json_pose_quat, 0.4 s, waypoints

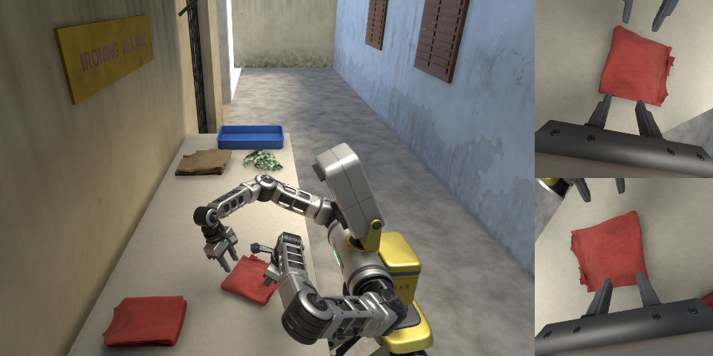R 447 -97 111, -32 -4 -95, 50 84 -21, 41. L 320 -20 110, 22 -39 -90, -50 -83 24, 42. Base. Camera 404 878 923, -7 -89 -45, -100 9 -1
{"right": {"position": [0.447, -0.097, 0.111], "rotation": [0.152, -0.276, -0.947, 0.065], "gripper": 0.041}, "left": {"position": [0.320, -0.020, 0.110], "rotation": [0.166, 0.944, -0.238, 0.158], "gripper": 0.042}, "base": [0.000, 0.000, 0.000]}

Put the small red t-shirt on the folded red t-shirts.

{"base": [0.015, 0.000, 0.000]}
